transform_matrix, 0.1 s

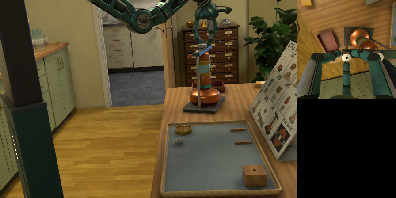R 649 -53 261, 0 0 -100, -99 -13 0, 32, tips 0 -24 152, 21 12 153, -21 12 153. Base. Camera -284 -1184 484, 46 83 -30, 86 -50 -9
matrix: 0.127 -0.992 0.002 0.649 -0.992 -0.127 -0.002 -0.053 0.002 -0.002 -1.000 0.261; gripper: 0.032; thumb: 0.000 -0.024 0.152; index: 0.021 0.012 0.153; middle: -0.021 0.012 0.153
base: 0.000 0.000 0.000

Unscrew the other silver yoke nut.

matrix: 0.128 -0.992 0.002 0.649 -0.992 -0.128 -0.002 -0.054 0.002 -0.002 -1.000 0.262; gripper: 0.023; thumb: 0.000 -0.019 0.152; index: 0.016 0.009 0.153; middle: -0.016 0.009 0.153
